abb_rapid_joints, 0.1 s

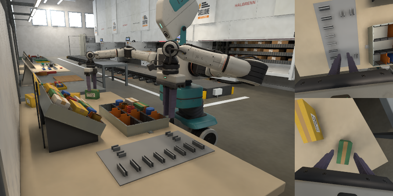R joints 112 64 -120 61 -77 85 -149, 488 -564 921, 0 0 -100, -61 -79 0, 82. L joints 100 83 -82 123 101 -104 -132, 337 372 987, 0 0 -100, 12 -99 0, 24. Torso joints 330. Base. Camera 747 1058 1259, -40 -88 -25, -91 41 1
T_ROB_R: MoveAbsJ [111.6,64.4,-120.2,61.1,-76.6,85.4,-148.9], vmax, fine, tool0;
T_ROB_R: g_MoveTo 82.3;
T_ROB_L: MoveAbsJ [100.0,83.2,-81.9,122.6,100.9,-104.4,-132.2], vmax, fine, tool0;
T_ROB_L: g_MoveTo 24.0;
Set_torso [330.2];
Set_base [0.0,0.0,0.0];

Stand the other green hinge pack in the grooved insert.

T_ROB_R: MoveAbsJ [109.9,64.7,-120.1,61.5,-76.6,83.5,-148.8], vmax, fine, tool0;
Set_base [-0.1,0.0,0.0];
